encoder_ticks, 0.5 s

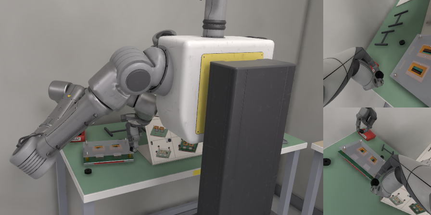R joints 98 0 -99 112 -122 93 -36, 346 115 89, 1 0 -100, 99 -11 1, 12, tips 15 29 134, 16 68 136, 7 48 73, -11 45 64. L joints 19 42 -20 119 49 -77 2, 585 264 88, 0 1 -100, -77 64 1, 12, tips 15 -29 134, 17 -67 136, 7 -48 72, -11 -45 64. Torso joints 816. Base. Camera -638 564 589, 83 -48 -30, -49 -87 4
3168,2042,922,3322,657,3107,1643,12,15,29,134,16,68,136,7,48,73,-11,45,64,2262,2529,1825,3396,2608,1174,2070,12,15,-29,134,17,-67,136,7,-48,72,-11,-45,64,816,0,0,2048

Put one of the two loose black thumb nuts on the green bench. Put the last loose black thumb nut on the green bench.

3023,1991,923,3269,589,3216,1671,0,15,35,133,17,62,134,7,48,71,-11,46,62,2351,2562,1801,3190,2910,1190,1610,0,16,-38,132,18,-57,133,7,-49,68,-11,-47,61,815,0,0,2048
